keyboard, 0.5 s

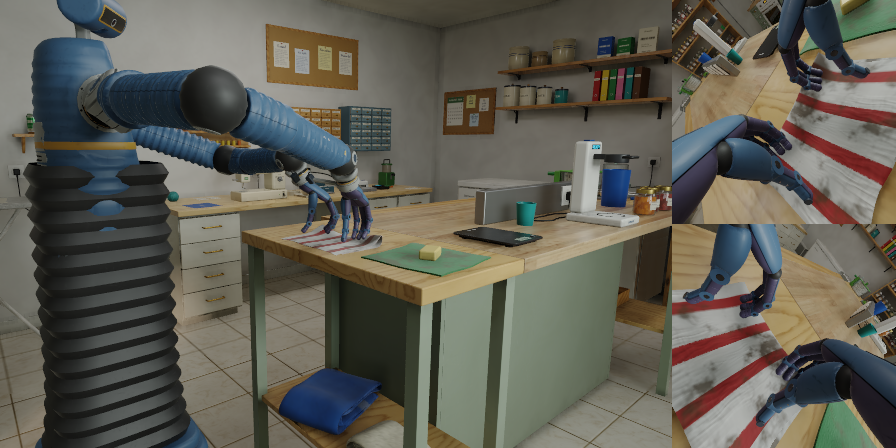R 40 269 1320, -6 99 -9, 53 11 84, 56, tips 15 8 144, 23 78 142, 6 80 141, -11 79 138. L -65 270 1445, -10 99 -3, -95 -11 -29, 61, tips 15 -6 144, 23 -80 142, 6 -83 142, -11 -83 138. Camera 1210, 0 17 98, 100 0 0

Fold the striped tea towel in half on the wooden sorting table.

R> d24 f8 w15 e4 z5 index 0 1 0 L> d21 f7 w20 q6 x1 thumb 0 -2 1 index 0 3 0 middle 0 1 0 ring 0 2 0
